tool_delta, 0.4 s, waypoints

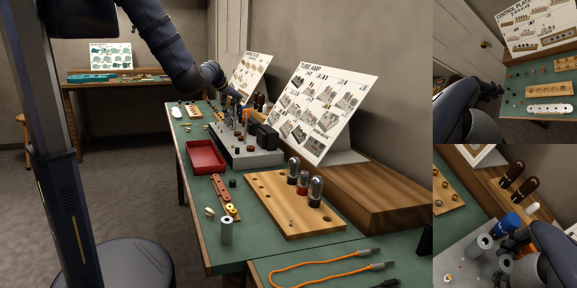R 59 334 1164, -1 100 0, 83 0 55, 20, tips 15 30 124, 24 64 125, 6 65 125, -10 43 56, -22 41 51. L -354 -4 1445, 0 100 0, -72 0 -69, 96, tips 15 12 123, 21 -106 124, 4 -106 125, -13 -107 122, -28 -104 102. Base. Camera 450, 0 38 92, 100 0 0

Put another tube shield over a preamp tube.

R500500504499499500485t502518495i498491497m500490496r499500500l500500500 L500500500 B500500500
